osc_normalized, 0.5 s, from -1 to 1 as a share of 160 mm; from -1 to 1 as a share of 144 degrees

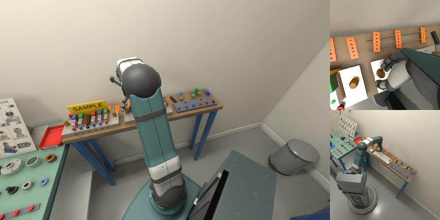R 515 -199 64, 2 60 -80, -3 -80 -60, 37, tips 15 21 124, 24 72 125, 6 73 126. Base. Head -53 44. Camera -10 107 600, 43 -57 -69, -80 -60 0

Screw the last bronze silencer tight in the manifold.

[0.015, 0.013, 0.001, 0.002, 0.001, 0.432, 0.23, 0.000, 0.000, 0.000, 0.000, 0.000, 0.000, 0.000, 0.000, 0.000, 0.000, 0.000, 0.000, 0.000, 0.000]
